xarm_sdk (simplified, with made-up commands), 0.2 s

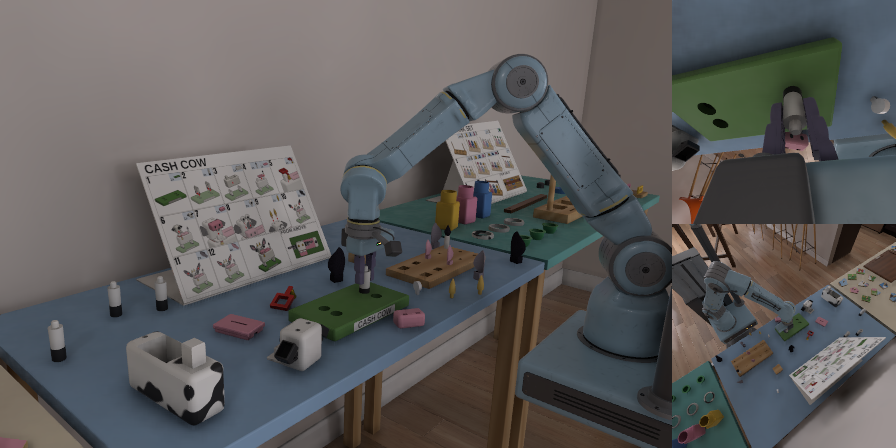R 470 324 60, 0 0 -100, -1 -100 0, 20. Base. Camera -183 1147 461, 64 -72 -27, -75 -66 2
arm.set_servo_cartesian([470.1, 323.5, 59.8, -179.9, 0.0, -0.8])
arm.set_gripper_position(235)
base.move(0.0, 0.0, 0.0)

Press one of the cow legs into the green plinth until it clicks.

arm.set_servo_cartesian([470.1, 323.6, 60.8, -179.7, 0.1, -0.9])
arm.set_gripper_position(123)
